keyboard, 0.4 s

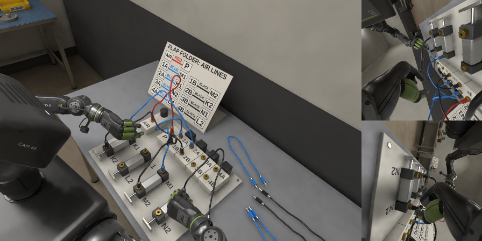R 45 743 361, 14 53 83, -98 -4 19, 13, tips 15 27 124, 15 66 125, 6 43 74, -10 40 66, -21 39 59. L -119 637 572, 87 34 35, -37 -1 93, 11, tips 15 -28 124, 15 -66 125, 6 -43 74, -10 -40 66, -21 -39 60. Base. Camera 826, 4 71 70, 100 -6 0

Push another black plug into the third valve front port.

R> d12 r5 s11 k6 q4 j6 x1
